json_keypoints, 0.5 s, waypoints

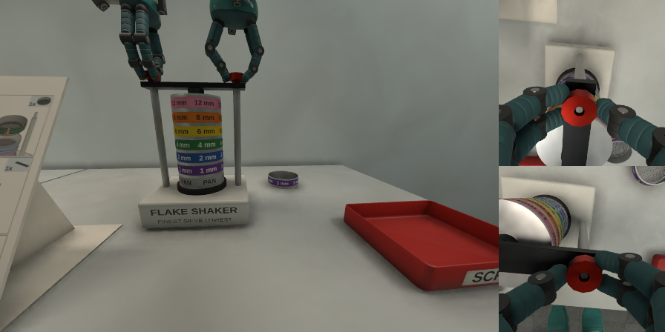R 564 -103 299, 0 0 -100, -6 -100 0, 21, tips 0 -19 145, 12 19 146, -12 19 146. L 602 60 300, 1 -2 -100, 98 -18 1, 21, tips 0 19 145, 12 -18 147, -12 -19 147. Base. Head -16 14. Camera 191 -26 202, 93 -27 -25, -27 -96 0
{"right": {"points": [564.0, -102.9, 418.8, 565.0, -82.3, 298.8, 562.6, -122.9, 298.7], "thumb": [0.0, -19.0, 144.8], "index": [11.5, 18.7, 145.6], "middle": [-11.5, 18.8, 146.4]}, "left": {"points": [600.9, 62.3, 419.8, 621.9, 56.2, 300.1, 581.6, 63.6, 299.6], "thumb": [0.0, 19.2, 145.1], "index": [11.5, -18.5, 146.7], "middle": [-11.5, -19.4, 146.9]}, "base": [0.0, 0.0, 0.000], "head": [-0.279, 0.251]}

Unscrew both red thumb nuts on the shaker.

{"right": {"points": [563.1, -104.2, 420.2, 552.8, -95.9, 300.2, 572.9, -111.8, 300.2], "thumb": [0.0, -1.3, 137.3], "index": [11.5, 5.5, 141.2], "middle": [-11.5, 4.6, 141.2]}, "left": {"points": [601.1, 64.1, 420.8, 610.7, 70.5, 300.7, 592.8, 52.6, 301.0], "thumb": [0.0, 2.2, 138.2], "index": [11.5, -3.8, 141.8], "middle": [-11.5, -3.7, 141.1]}, "base": [0.0, -0.1, 0.000], "head": [-0.277, 0.251]}
